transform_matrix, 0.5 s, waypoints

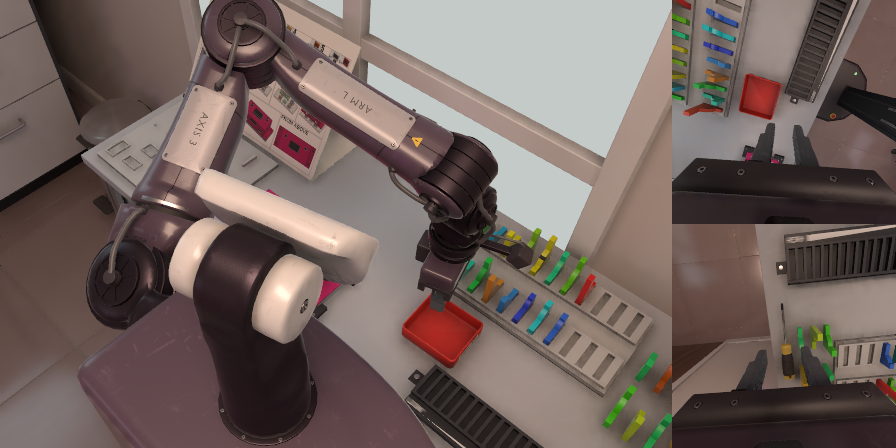R 525 -326 164, 0 0 -100, -1 100 0, 45. L 419 53 221, 1 0 -100, -96 -26 -1, 24. Base. Camera -73 -203 1038, 46 44 -77, 69 -72 0
right matrix: -1.000 -0.005 0.000 0.525 -0.005 1.000 0.002 -0.326 0.000 0.002 -1.000 0.164; gripper: 0.045
left matrix: 0.262 -0.965 0.007 0.419 -0.965 -0.262 -0.001 0.053 0.003 -0.007 -1.000 0.221; gripper: 0.024
base: 0.000 0.000 0.000

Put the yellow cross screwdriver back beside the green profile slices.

done
